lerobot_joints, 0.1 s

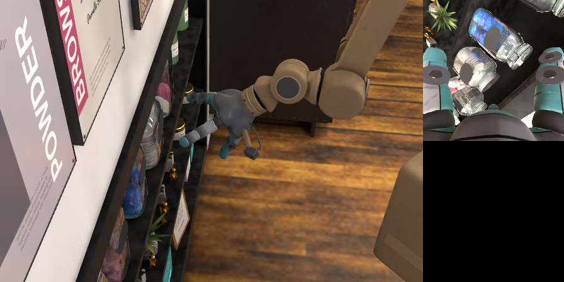R joints -36 47 166 14 40 -18, 502 389 79, 52 58 -62, 42 46 78, 133, tips 0 -80 120, 70 40 120, -70 40 120. Torso joints 155. Camera -197 921 849, 58 -46 -67, -62 -79 1
{"j1.pos": -36.3, "j2.pos": 46.5, "j3.pos": 166.3, "j4.pos": 14.4, "j5.pos": 39.9, "j6.pos": -18.4, "grip.pos": 100, "thumb_x.pos": 0.0, "thumb_y.pos": -79.9, "thumb_z.pos": 120.1, "index_x.pos": 69.6, "index_y.pos": 40.2, "index_z.pos": 119.8, "middle_x.pos": -69.8, "middle_y.pos": 40.3, "middle_z.pos": 119.7, "t1.pos": 155.0}

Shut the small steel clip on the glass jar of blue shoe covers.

{"done": true}
